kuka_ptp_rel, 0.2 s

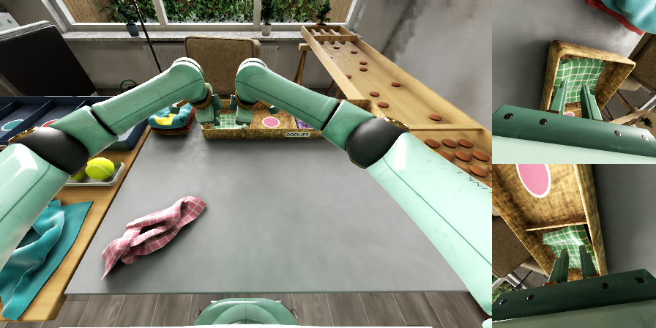R joints 93 4 -73 62 80 -88 -6, 711 18 842, 46 16 -87, -89 8 -45, 20. L joints 91 23 -72 77 84 -88 -10, 711 106 843, 46 -16 -87, 89 9 45, 24. Torso joints 181. Base. Head 0 52. Camera 217 0 1205, 62 0 -78, 0 -100 0

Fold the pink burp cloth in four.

R: PTP_REL {A1 1.53, A2 2.63, A3 0.64, A4 6.91, A5 3.19, A6 -5.35, A7 5.30}
L: PTP_REL {A1 2.08, A2 2.54, A3 0.32, A4 5.67, A5 3.49, A6 -4.31, A7 4.37}
